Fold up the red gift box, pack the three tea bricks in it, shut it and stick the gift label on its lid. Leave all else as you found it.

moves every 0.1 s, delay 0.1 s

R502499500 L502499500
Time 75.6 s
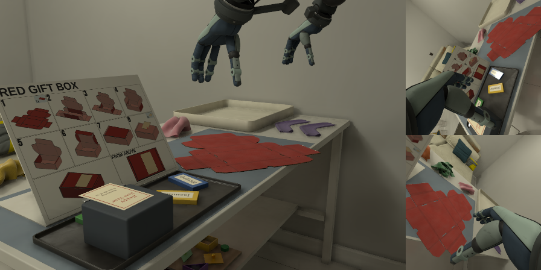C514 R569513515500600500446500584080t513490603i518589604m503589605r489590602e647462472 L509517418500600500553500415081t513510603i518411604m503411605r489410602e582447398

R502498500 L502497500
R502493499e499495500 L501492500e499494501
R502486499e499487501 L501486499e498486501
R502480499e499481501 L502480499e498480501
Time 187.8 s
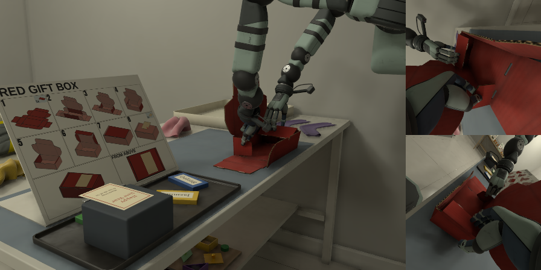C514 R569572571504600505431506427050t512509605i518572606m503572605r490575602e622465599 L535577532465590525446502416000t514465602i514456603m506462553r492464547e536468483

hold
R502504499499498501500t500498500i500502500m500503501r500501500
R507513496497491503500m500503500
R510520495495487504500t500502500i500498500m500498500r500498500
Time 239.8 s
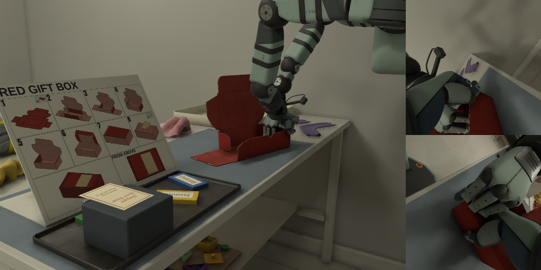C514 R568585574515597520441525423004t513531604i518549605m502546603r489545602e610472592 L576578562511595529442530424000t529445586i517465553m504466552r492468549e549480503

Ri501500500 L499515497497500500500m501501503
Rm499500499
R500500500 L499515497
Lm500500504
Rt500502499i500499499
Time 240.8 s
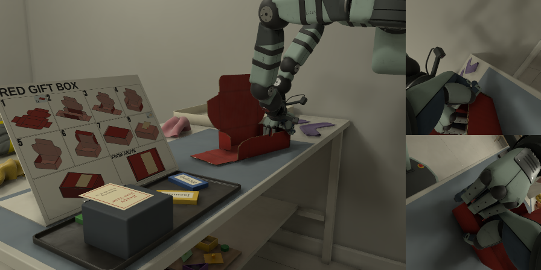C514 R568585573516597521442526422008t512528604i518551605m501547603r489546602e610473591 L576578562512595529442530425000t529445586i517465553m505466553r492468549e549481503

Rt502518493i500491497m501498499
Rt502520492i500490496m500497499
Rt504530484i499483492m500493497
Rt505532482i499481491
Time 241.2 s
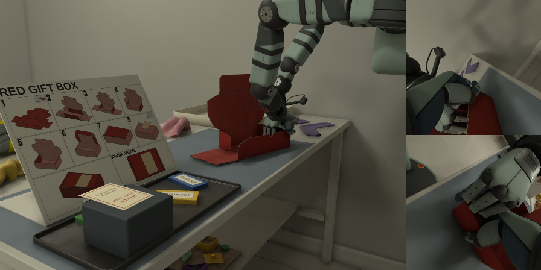C514 R568585573516597521442526423005t513530603i518550604m503548604r489547602e610473591 L576578562512595529442531425000t529445586i517465553m504466553r492468549e549481503

Rt505533481i501480491m501492497r500499500 Lm501501504
Ri503480491m501491496
hold
Rt503532482i501481491m501492496 L500514498m500500504
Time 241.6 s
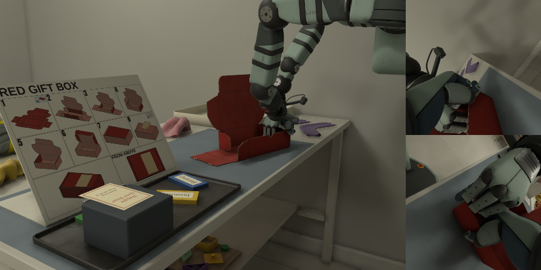C514 R568585573516597521442526423004t514531603i516549604m503547604r489546602e610473591 L576578562512595529442531425000t529445586i517465553m505467553r492468549e549481503

Rt503529484i501483493m501493497 L500508498
Rt502527486i501484493m501494497 L498499497m500499504
Rt501526487i501485494m500494497 L491485491
Rt501525488i500486494m500495497 L481473485m500500501
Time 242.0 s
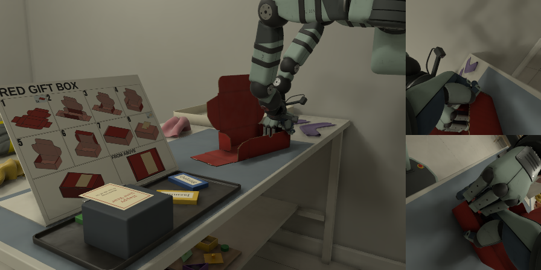C514 R568585574515597520442525422004t515531604i519549605m504547604r489546602e610473591 L575578561511596527442528424000t529445586i517465553m505467557r492468549e549479503

Rt499524489i497487495m500496498 L468476476m500500497
Rt499522490 L458489474500501500500
Rt498522490i499487495 L451498484501505501500
Rt499521490 L449502498502509502500
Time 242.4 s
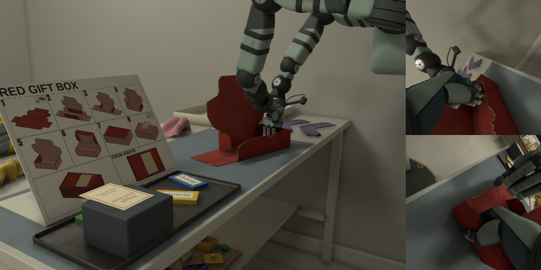C514 R568585573515597520442525422004t514531604i517549605m504547604r489546602e610472591 L560570553511596527441528424000t529445586i517465553m505467555r492468549e544471496

Rt499521491 L452504508502511503500
L458505511502511504500
L470504508502509503500
L482502504501506502500
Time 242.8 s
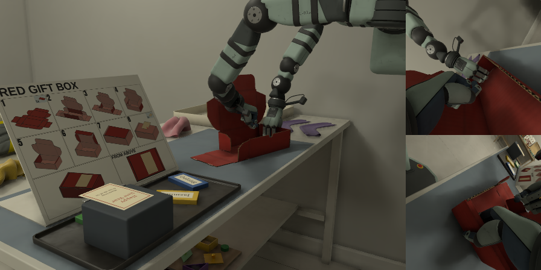C514 R568585573515597520442525422004t514531604i519549605m504547604r489546602e610472591 L540572556511595528428527436000t529445586i517465553m505467554r492468549e539483491

L492501502
L498500500
hold
Rt498520491i498487495
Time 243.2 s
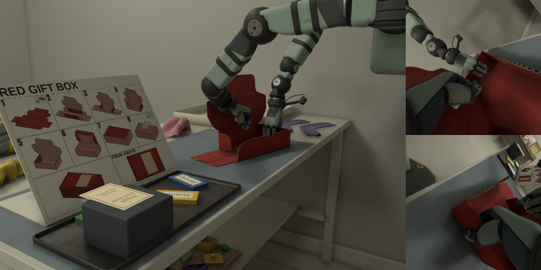C514 R568585573515597520442525423004t514531604i519549605m504547604r489546602e610472591 L536572557511595528426527439000t529445586i517465553m505467554r492468549e539490489

hold
Rm500496498
L502499500
Rt498521490i499487494
L502499499
hold
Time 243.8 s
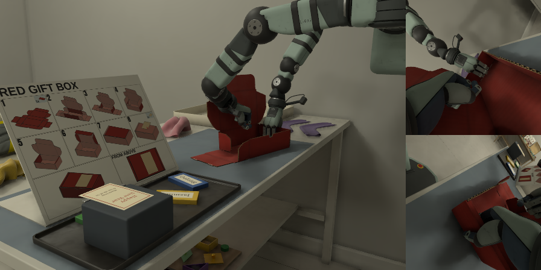C514 R568585573516597520442525422004t514531604i517549605m504547604r489546602e610472591 L537572557511595528426527438000t529445586i517465553m505467554r492468549e539490489

Rt499523489i501485494m500494498
Rt500525487i501484493m500494497
R501500499500499500500m500493497 L504499495501498500500
R501500499500497500500m500494497 L508498487501495500500
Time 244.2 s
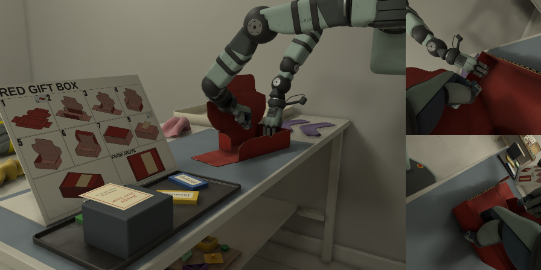C514 R568585573515597520442525423004t514531604i519549605m504547604r489546602e610472591 L537572557511595528426527438000t529445586i517465553m505467554r492468549e539490489

R501500499501495500500t499525488i497486494 L513495476500491500500
R500500499501493500500t498524488m500495498 L518493466500486500500
R499500498500490500500 L520492459500484501500
R499500498500489499500 L521492454499483502500
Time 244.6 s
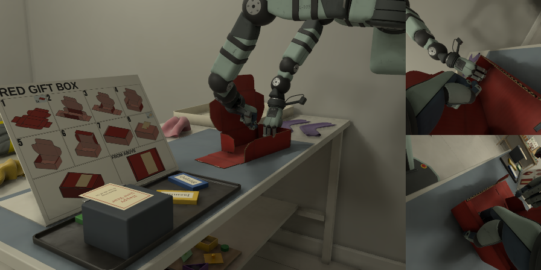C514 R568585573514597522447525419004t514531604i520549605m503547604r489546602e609472591 L541571548507595530435527429000t529445586i517465553m505467554r492468549e538476489

R499500498500489499500t498523489 L518493453498486505500
R498500498500490500500 L513495452498489510500
R498500498500492500500t498522490 L509496451497492514500
R499500498501494500500t498521490i498487495 L507497449495495516500
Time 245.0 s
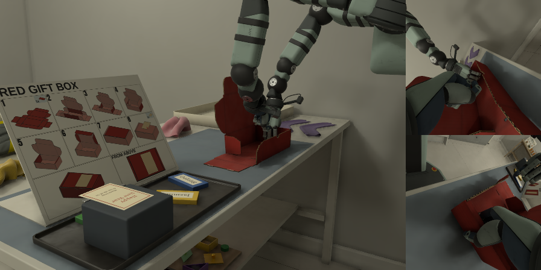C514 R567585573511597523460525412004t514531604i519549605m503547604r489546602e607472588 L548568528493596529449521417000t529445586i517465553m505467554r492468549e537463484

R500500498501496500500t499510496i499494498m500498499 L506497452495496517500
R501500499t500501500i501500500m500501500 L505498457495497516500
R501499500t500499500i500501500r500501500 L504499466496497513500
Rm500501500 L503499477497498509500
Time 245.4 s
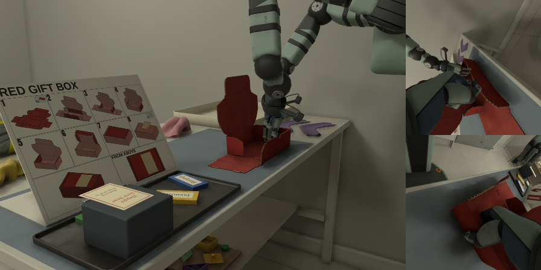C514 R566585572509597524465525410006t514530604i519550605m503547604r489546602e606472587 L549567508468593521452503412000t529445586i517465553m505467554r492468549e536459478

R501498500i500501500m500501500r500502500 L503499487498499505500
R501497500t500499500i500501500m500502500r500503500
Rt499495500i500505500m500505501r500506500
Rt499489500i500511500m500509501r500508500
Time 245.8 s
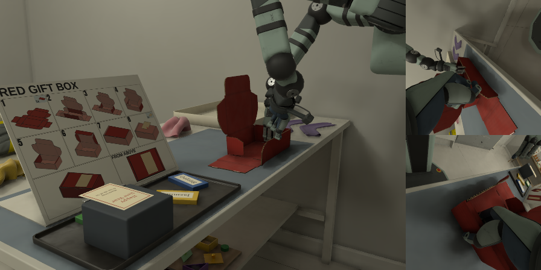C514 R566584572509597524465526410009t514528604i520552605m503549604r489548602e606472587 L550566501460590517454497411000t529445586i517465553m505467554r492468549e534460475

Rt499489500i499511500m500510501r500512500
Rt499493500i499506500 L501500499
Ri498500500m500504500
Rm500502500
